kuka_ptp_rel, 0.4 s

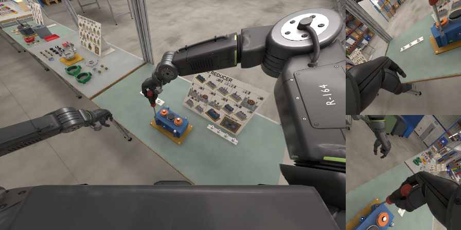R joints 108 11 -117 92 98 -31 15, 500 102 1148, 0 -1 -100, 42 91 -2, 23, tips 12 21 104, 19 57 105, 5 56 104, -8 33 51, -18 33 46. L joints 35 87 -62 127 42 -42 50, 421 324 1042, 0 0 -100, -99 17 0, 10, tips 13 -24 105, 13 -56 106, 5 -37 62, -9 -34 55, -18 -33 50. Torso joints 892. Base. Head 0 56. Camera 125 2 1550, 56 0 -83, 0 -100 0

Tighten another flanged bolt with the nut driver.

R: PTP_REL {A1 -3.06, A2 -5.09, A3 6.92, A4 2.80, A5 -22.22, A6 -30.47, A7 54.60}
R: GRIP(8.1)
R: SET_thumb({thumb_x 0.6, thumb_y 1.0, thumb_z -0.5})
R: SET_ring({ring_x 0.0, ring_y 0.0, ring_z -0.9})
R: SET_little({little_x 0.0, little_y 0.1, little_z -1.1})
L: GRIP(9.6)
